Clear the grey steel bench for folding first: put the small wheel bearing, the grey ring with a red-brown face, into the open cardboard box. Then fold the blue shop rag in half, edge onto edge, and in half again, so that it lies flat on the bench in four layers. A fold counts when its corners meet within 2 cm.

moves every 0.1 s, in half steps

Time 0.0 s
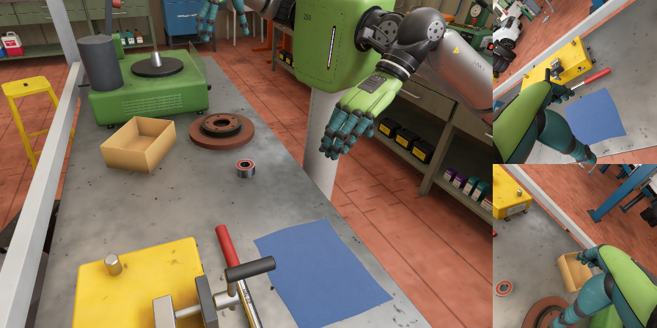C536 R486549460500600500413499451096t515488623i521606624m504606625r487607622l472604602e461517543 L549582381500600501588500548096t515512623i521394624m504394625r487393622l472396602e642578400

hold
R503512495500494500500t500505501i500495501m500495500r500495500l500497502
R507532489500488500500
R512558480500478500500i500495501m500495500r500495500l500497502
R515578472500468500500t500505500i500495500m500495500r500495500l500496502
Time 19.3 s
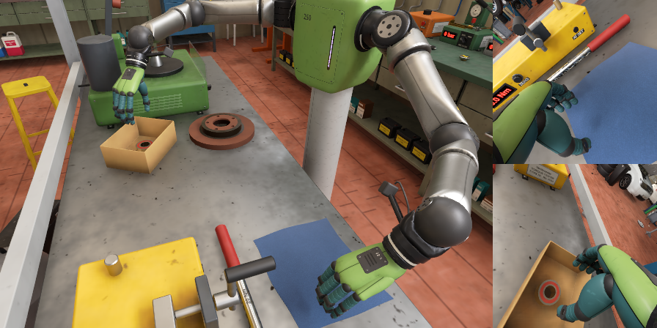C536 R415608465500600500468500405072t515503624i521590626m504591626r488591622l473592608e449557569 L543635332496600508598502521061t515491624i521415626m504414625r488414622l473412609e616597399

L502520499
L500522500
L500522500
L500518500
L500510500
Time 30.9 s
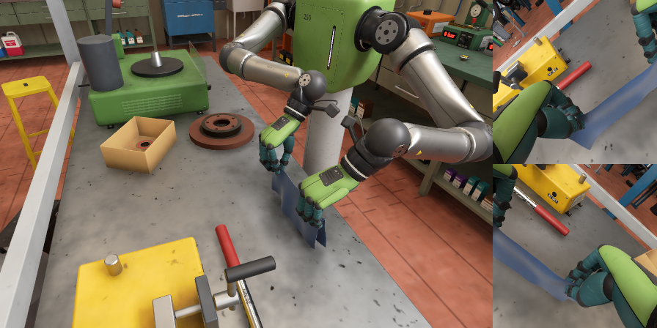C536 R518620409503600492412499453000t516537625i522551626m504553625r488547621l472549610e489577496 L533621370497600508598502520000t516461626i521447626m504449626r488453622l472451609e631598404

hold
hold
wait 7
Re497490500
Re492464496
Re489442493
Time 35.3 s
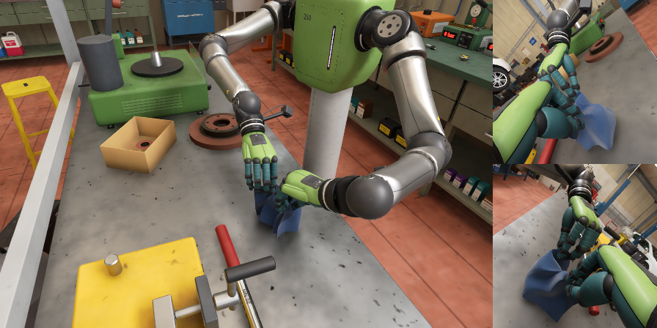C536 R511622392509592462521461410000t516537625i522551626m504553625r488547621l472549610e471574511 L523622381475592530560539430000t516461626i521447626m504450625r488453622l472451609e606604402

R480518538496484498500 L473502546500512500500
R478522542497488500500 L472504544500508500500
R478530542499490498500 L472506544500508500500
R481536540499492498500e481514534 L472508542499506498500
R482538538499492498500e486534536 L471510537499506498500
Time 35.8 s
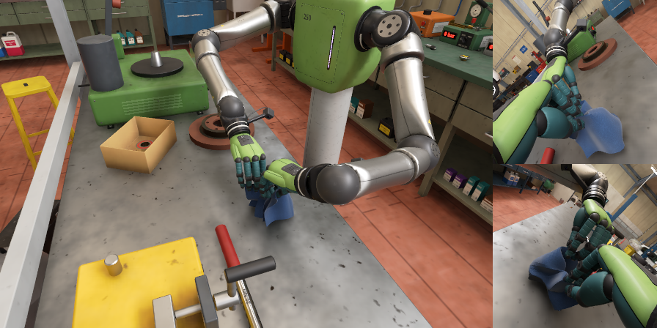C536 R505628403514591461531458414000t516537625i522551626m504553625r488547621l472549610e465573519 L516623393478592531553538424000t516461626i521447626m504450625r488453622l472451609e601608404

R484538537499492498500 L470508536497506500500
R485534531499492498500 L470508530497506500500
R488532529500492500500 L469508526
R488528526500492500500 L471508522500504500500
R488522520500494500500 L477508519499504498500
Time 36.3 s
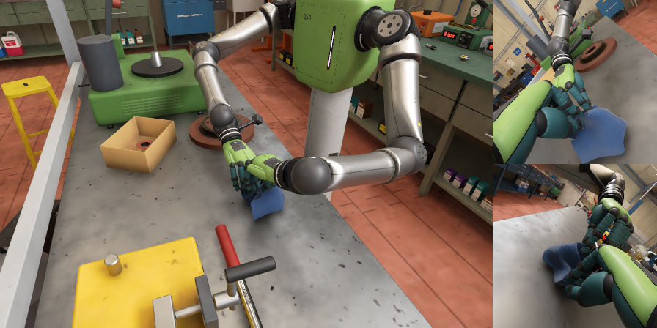C536 R502638411517591461536458417000t516537625i522551626m504553625r488547621l472549610e463585529 L507625401480593531550537421000t516461626i521447626m504450625r488453622l472451609e595609406

R492514512 L486506512
R500500500500500500500 L500500500
hold
hold
hold
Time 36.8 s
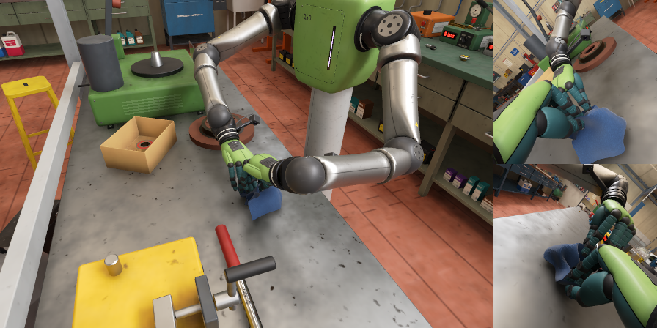C536 R500638412517591461538458418000t516537625i522551626m504553625r488547621l472549610e463586530 L506626401481593531549536421000t516461626i521447626m504450625r488453622l472451609e594610406

hold
R500500500500500500500
Re499494498
R501500502
Re496484495 L498500501
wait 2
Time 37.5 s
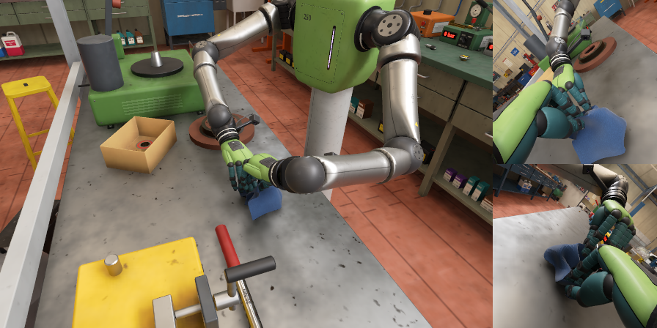C536 R500638412517591461538458418000t516537625i522551626m504553625r488547621l472549610e462584529 L506626402481593531549536421000t516461626i521447626m504450625r488453622l472451609e594610406

hold
hold
R502498499 L503498497
R507488489500502500500 L511492485501494502500
R513476478503504500500 L521486472501488502500
R518470472503506500500 L529482463501484502500
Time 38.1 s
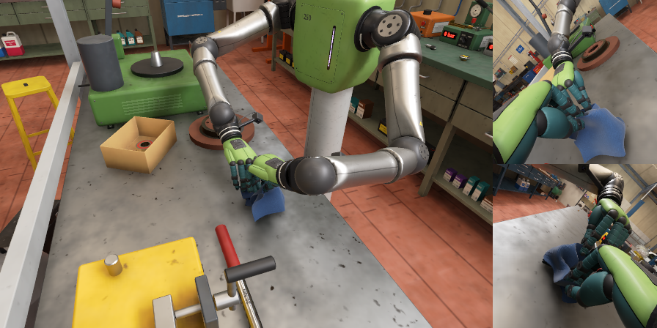C536 R502634409516591462536459417000t516537625i522551626m504553625r488547621l472549610e462580526 L509624398479593530554537424000t516461626i521447626m504450625r488453622l472451609e596609406

R520466468503506500500 L532480457501482502500
R519464460504506499500 L534482448502478499500
R521466454506508500500 L536486441500474497500
R523466449507510502500e530460446 L537488432499470496500
R525464445508510501500 L540490430498468494500
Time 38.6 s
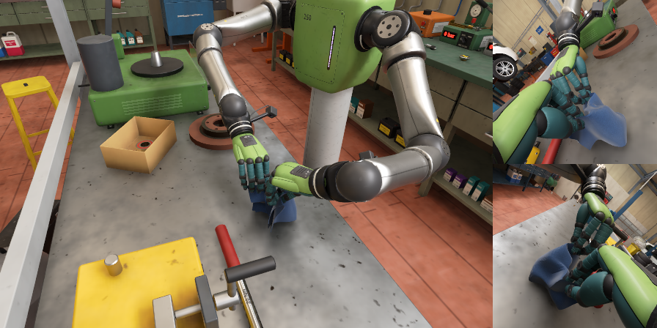C536 R508625397513593465530463412000t516537625i522551626m504553625r488547621l472549610e467567513 L519620382474593525571536439000t516461626i521447626m504450625r488453622l472451609e607606403

R522466442508510501500e540494451 L540490427498466494500
R522466445508512501500e541506455 L539490428498466494500
R520470455508514501500e537506463 L540492435496466493500
R518476472510518502500e528500471 L540494451496466493500
R516486497511526501500e514506488 L538494473497466490500
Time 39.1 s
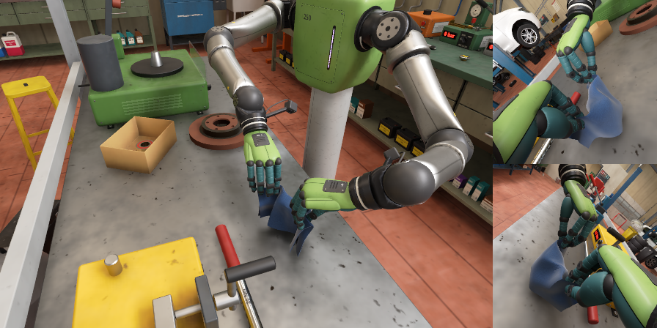C536 R514617386508596473517472406000t516537625i522551626m504553625r488547621l472549610e477566502 L530618365474596514589529464000t516461626i521447626m504450625r488453622l472451609e618602402

R514494520513532500500e501516502 L533496493497464487500
R509498529514536498500e498512504 L531498506498464486500
R509498529514538498500 L533498509498464486500
R513498528514536498500 L535498507498464486500
R515498527514534498500 L531498508500466487500
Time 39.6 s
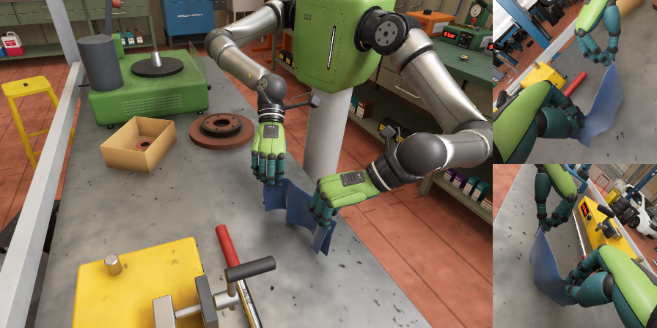C536 R516617394503599483485484403000t515537625i522551626m504553625r488547621l472549610e478568502 L539617366484599506599516496000t516461626i521447626m504450625r488453622l472451609e634599405

R512500524512536498500 L525498508501464489500
R512500521509538498500 L524498506501464492500
R511500519509538498500 L522500508501464492500
R511500517510536497500e520490480 L522500508501462492500
R511500517510536497500e523488481 L519500507504462492500
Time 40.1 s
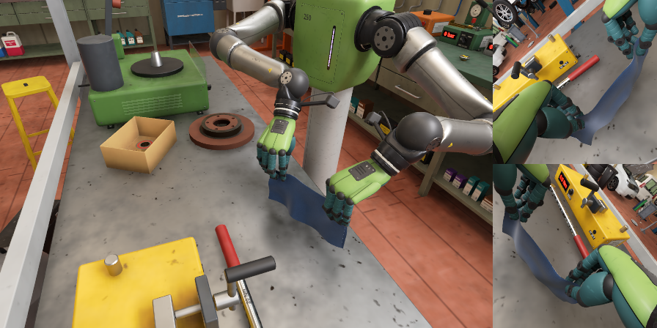C536 R519617399502600490455492411000t515537625i522551626m504553625r488547621l472549610e482567498 L545617368491600503596508527000t516461626i521447626m504450625r488453622l472451609e644595409

R510500515509536498500 L518500509504464492500
R512500514507532496500 L518500509502468493500
R509500511506524498500 L514500507500476494500
R505500506504514499500 L508500504502486496500
hold
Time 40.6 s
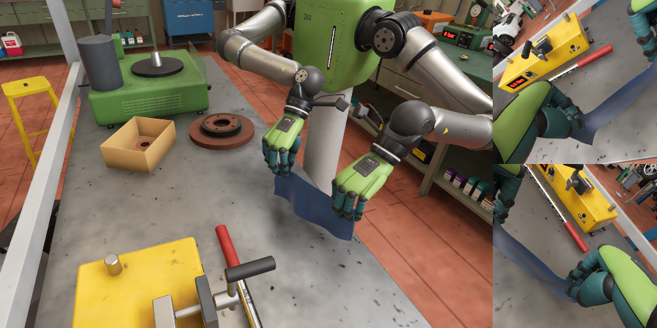C536 R522617402503600495433498426000t515537625i522551626m504553625r488547621l472549610e487567494 L549617370495600504586502551000t516461626i521447626m504450625r488453622l472451609e647595411

hold
hold
hold
hold
hold
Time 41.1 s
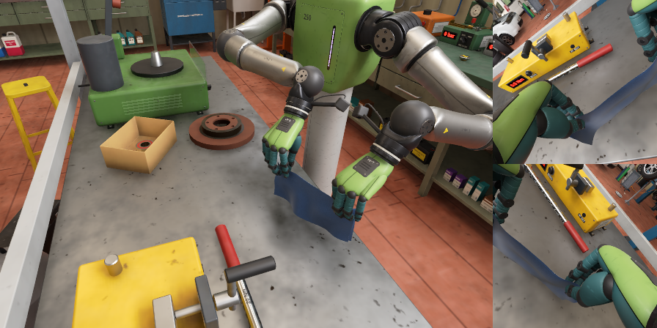C536 R522617402503600496433499426000t515537625i522551626m504553625r488547621l472549610e488567494 L549617370495600504586502551000t516461626i521447626m504450625r488453622l472451609e647594410

hold
hold
R495500497497488503500 L496500495498512501500
R491500492495478504500 L491500492498522504500
R487500490495470504500 L485500489498530507500
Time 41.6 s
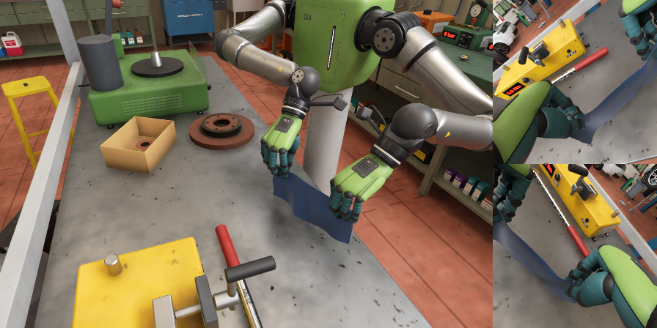C536 R521617401501600494441496419000t515537625i522551626m504553625r488547621l472549610e486567495 L547617369494600503591504541000t516461626i521447627m504450625r488453622l472451609e647594410

R486500486493466504500 L483502489498534507500
R486500486493464504500e473498520 L481500490496536508500
R487502485493462504500e476498521 L479500491496538508500
R491500484491462502500e479502518 L481502493499536508500
R490500482491462502500e479504518 L479502491499536508500
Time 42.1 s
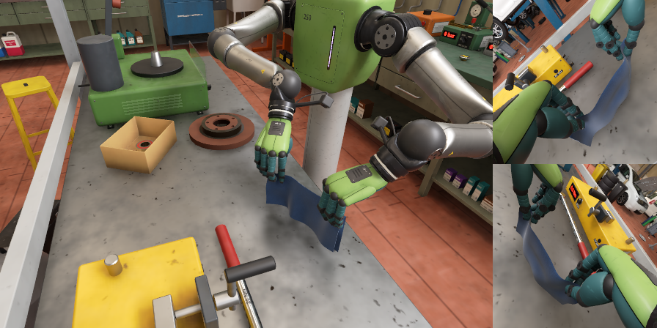C536 R518617397501599488471489405000t515537625i522551626m504553625r488547621l472549610e480567500 L542617367488599504599512510000t516461626i521447626m504450625r488453622l472451609e642595407

R488500479488464502500e484506516 L475502492501536510500
R488500476488464502500e488508513 L472500492500536513500
R488502473486464502500e491508511 L471502493500534513500
R488502471486466502500 L471502493500532513500
R487502472486466502500 L469502494502532514500
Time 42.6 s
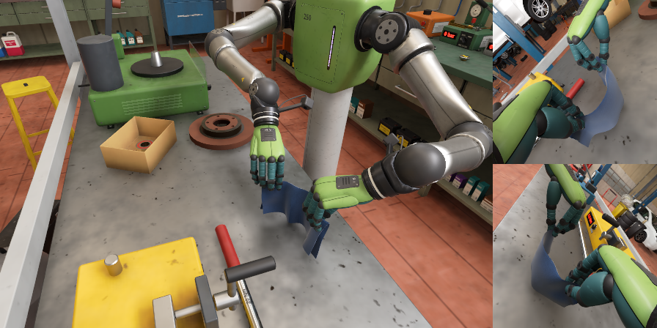C536 R515617389504597478503478403000t515537625i522551626m504553625r488547621l472549610e478568502 L534618365478597510595523478000t516461626i521447626m504450625r488453622l472451609e630599404

R490502472486466499500 L468502496502534514500
R491502471486466499500 L466502497503534513500
R493500470486466499500 L467502499505534512500
R494498468485468497500 L469502500505534512500
R494502474485468497500 L470502504505532512500
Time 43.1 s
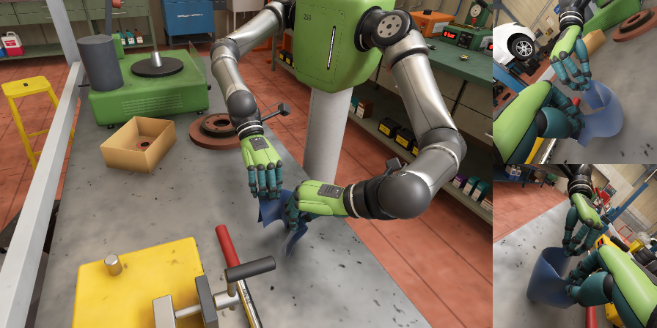C536 R513617381515594469532466412000t515537625i522551626m504553625r488547621l472549610e482575500 L525618365471593521579536451000t516461626i521447626m504450625r488453622l472451609e612600400

R489510491486472499500e520536496 L467504517503526510500
R481518508490478501500e501522507 L465510527502518506500
R474522525493484501500e483514520 L464512535500512503500
R470526533496490501500e472514529 L465514540498508501500
R471530537497492500500e475520532 L467512541498506501500
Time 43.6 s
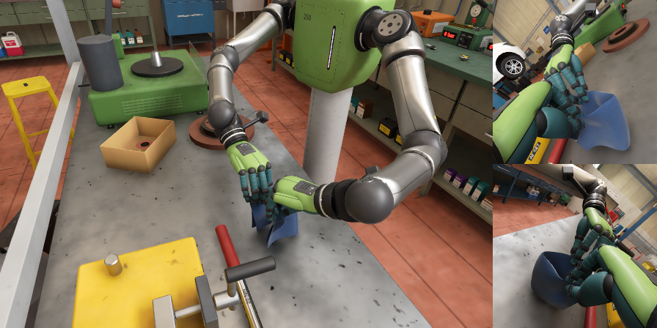C536 R507622385520591465546460421000t515537625i522551626m504553625r488547621l472549610e481581503 L516620373470592526570539440000t516461626i521447626m504450625r488453622l472451609e602602401

R473534536499492498500e480526530 L468512540499506498500
R473536533499492498500e485524526 L468510537499506498500
R473538533499492498500e485520526 L468508537
R473534530499492498500e488520523 L470506536500504500500
R476534531499494498500e491522521 L473508533499506498500
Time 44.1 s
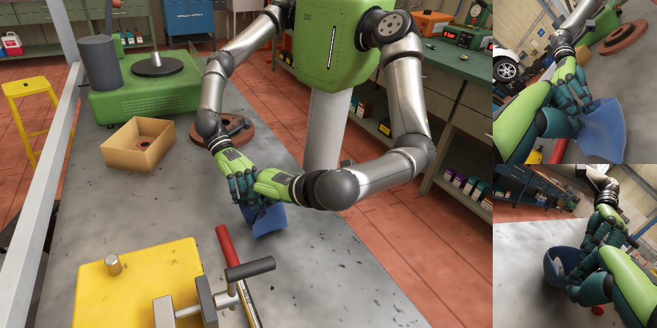C536 R500632394524591465551458425000t515537625i522551626m504553625r488547621l472549610e477587510 L507623383473593526567538436000t516461626i521447626m504450625r488453622l472451609e598606403

R476532528500494500500e493516516 L473506530499506498500
R479530525500492500500e496512514 L476508531499504498500
R482526523500494500500 L478508526499504498500
R484522519500494500500 L482506523
R489514512 L489504515
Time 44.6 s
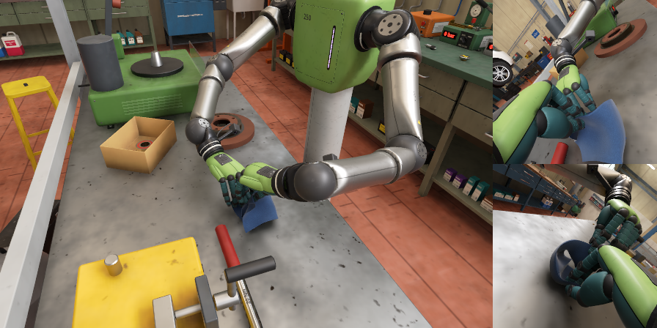C536 R495639400526590466555457428000t515537625i522551626m504553625r488547621l472549610e476591514 L501625391475593526565536434000t516461626i521447626m504450625r488453622l472451609e594607405

hold
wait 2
Rt500509497i499494498m500499499r500502501l500501500
Rt500502499i499501500m500504500r499508501l499507500
Rt500495499i499510500m500509500r500512500l499512500
Rt500493500i499513500m500510500r500514500l500515500
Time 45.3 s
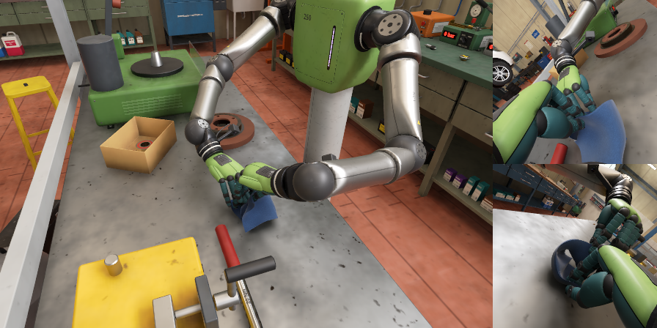C536 R495639401526590466555457428006t515535624i521554626m504559625r487555622l471558610e476592515 L501625391475593526565536434000t516461626i521447626m504450625r488453622l472451609e594608405

Rt500493500i500513499l501510500
Ri500507499r500507500l501506500
Rt500496500r500503500
Rt500496500
R495498507t500496501
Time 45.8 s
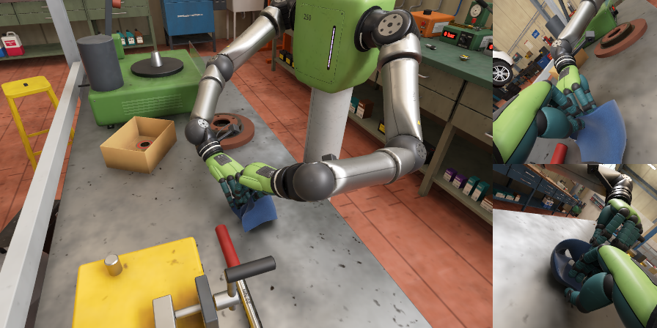C536 R495639401526590466555457428018t515531624i521564625m504564625r488564622l472566610e476592514 L501625391475593526565536434000t516461626i521447626m504450625r488453622l472451609e594608405

R487492516t500496501
R481484521501500502500t500497501
R481474518504500502500t500500501
R480460514505502503500t500501500
R476440512511502507500
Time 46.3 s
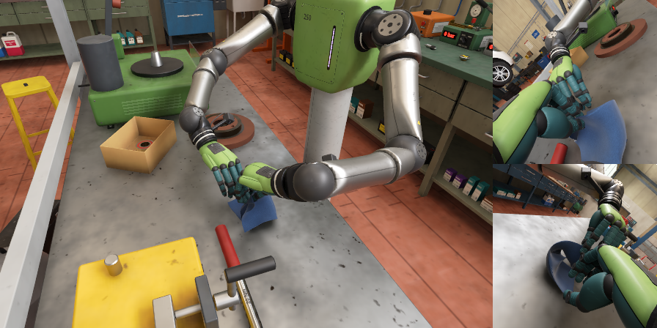C536 R490632406523592469555461426021t515528625i521564625m504564625r488564622l472566610e470588519 L501625391475593526565537434000t516461626i521447626m504450625r488453622l472451609e594608405

R478434511512502508500t500502499e471434503
R482442507511502507500
R488462505507500505500
R497486503
R500496500
